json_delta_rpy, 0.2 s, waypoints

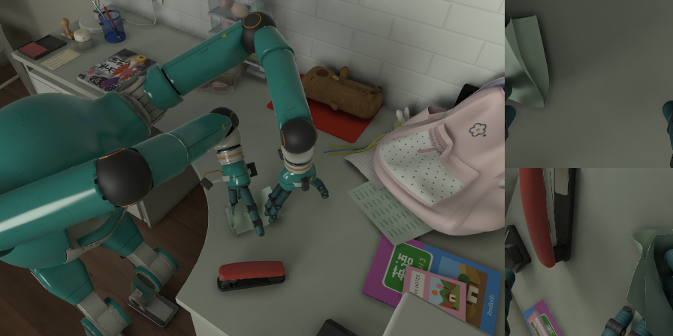R 432 184 64, 56 -35 -75, -63 41 -66, 126, tips 0 -75 146, 12 73 147, -12 74 146. L 483 313 36, 4 7 -100, 54 84 7, 126, tips 0 75 145, 12 -74 146, -12 -74 146. Camera 754 -259 829, -40 56 -73, 82 57 -1

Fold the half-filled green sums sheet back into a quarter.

{"right": {"position": {"x": 0.3, "y": -0.6, "z": -3.7}, "rotation": {"roll": -0.6, "pitch": -0.5, "yaw": 0.1}, "thumb": {"thumb_x": 0.0, "thumb_y": -0.1, "thumb_z": 0.0}, "index": {"index_x": 0.0, "index_y": 7.1, "index_z": -3.0}, "middle": {"middle_x": 0.0, "middle_y": -1.0, "middle_z": 1.0}}, "left": {"position": {"x": 0.0, "y": 0.4, "z": -1.4}, "rotation": {"roll": 0.2, "pitch": -0.1, "yaw": -0.2}, "thumb": {"thumb_x": 0.0, "thumb_y": -0.1, "thumb_z": 0.0}, "index": {"index_x": 0.0, "index_y": 0.6, "index_z": 0.8}, "middle": {"middle_x": 0.0, "middle_y": 0.2, "middle_z": 0.0}}}
